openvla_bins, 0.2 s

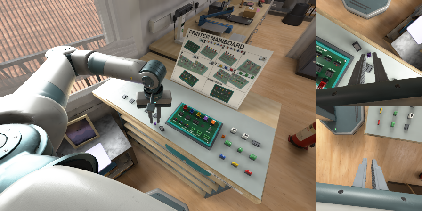R 433 188 281, 0 63 77, 58 -63 52, 13. L -16 66 633, 0 63 77, -100 6 -4, 19. Base. Camera 1425, 0 -63 -78

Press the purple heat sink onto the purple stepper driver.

128 128 128 128 128 128 26 128 129 128 128 128 128 38 128 128 128
